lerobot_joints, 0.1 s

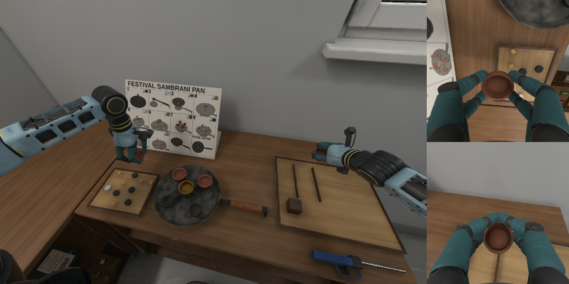R joints 49 65 -61 103 38 -38 133, 629 -291 127, 81 14 -57, 17 -98 0, 0, tips 19 -4 130, 19 7 130, -19 30 131, -19 -29 131. L joints 68 72 -68 102 83 -92 34, 458 368 125, 0 0 -100, -100 -9 0, 31, tips 19 24 130, 19 -24 131, -19 -24 130, -19 23 131. Torso joints 642. Base. Head 12 45. Camera 133 17 585, 69 15 -71, 21 -98 0
{"right_j1.pos": 49.4, "right_j2.pos": 64.6, "right_j3.pos": -61.4, "right_j4.pos": 103.0, "right_j5.pos": 37.7, "right_j6.pos": -37.8, "right_j7.pos": 133.1, "right_grip.pos": 0, "right_thumb_x.pos": 18.6, "right_thumb_y.pos": -4.4, "right_thumb_z.pos": 130.1, "right_index_x.pos": 18.6, "right_index_y.pos": 6.6, "right_index_z.pos": 130.2, "right_middle_x.pos": -18.6, "right_middle_y.pos": 30.1, "right_middle_z.pos": 131.0, "right_ring_x.pos": -18.6, "right_ring_y.pos": -28.8, "right_ring_z.pos": 131.0, "left_j1.pos": 67.9, "left_j2.pos": 71.8, "left_j3.pos": -68.1, "left_j4.pos": 101.9, "left_j5.pos": 83.3, "left_j6.pos": -92.4, "left_j7.pos": 34.1, "left_grip.pos": 28, "left_thumb_x.pos": 18.8, "left_thumb_y.pos": 23.5, "left_thumb_z.pos": 130.3, "left_index_x.pos": 18.6, "left_index_y.pos": -23.5, "left_index_z.pos": 130.7, "left_middle_x.pos": -18.6, "left_middle_y.pos": -23.5, "left_middle_z.pos": 130.5, "left_ring_x.pos": -18.6, "left_ring_y.pos": 22.8, "left_ring_z.pos": 130.8, "t1.pos": 641.9, "forward.pos": 0.0, "left.pos": 0.0, "turn_left.pos": 0.0, "pan.pos": 12.0, "tilt.pos": 44.9}

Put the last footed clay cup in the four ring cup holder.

{"right_j1.pos": 48.2, "right_j2.pos": 67.4, "right_j3.pos": -62.2, "right_j4.pos": 110.4, "right_j5.pos": 40.2, "right_j6.pos": -35.8, "right_j7.pos": 129.4, "right_grip.pos": 0, "right_thumb_x.pos": 18.6, "right_thumb_y.pos": 4.4, "right_thumb_z.pos": 125.8, "right_index_x.pos": 18.6, "right_index_y.pos": -8.0, "right_index_z.pos": 122.9, "right_middle_x.pos": -18.6, "right_middle_y.pos": 13.4, "right_middle_z.pos": 127.1, "right_ring_x.pos": -18.6, "right_ring_y.pos": -12.2, "right_ring_z.pos": 127.1, "left_j1.pos": 66.9, "left_j2.pos": 73.1, "left_j3.pos": -67.8, "left_j4.pos": 110.0, "left_j5.pos": 83.7, "left_j6.pos": -92.4, "left_j7.pos": 47.3, "left_grip.pos": 14, "left_thumb_x.pos": 18.4, "left_thumb_y.pos": 14.2, "left_thumb_z.pos": 127.6, "left_index_x.pos": 19.6, "left_index_y.pos": -8.6, "left_index_z.pos": 126.6, "left_middle_x.pos": -17.6, "left_middle_y.pos": -7.8, "left_middle_z.pos": 125.6, "left_ring_x.pos": -17.6, "left_ring_y.pos": 8.1, "left_ring_z.pos": 126.7, "t1.pos": 642.0, "forward.pos": 0.0, "left.pos": 0.0, "turn_left.pos": 0.0, "pan.pos": 12.1, "tilt.pos": 44.9}
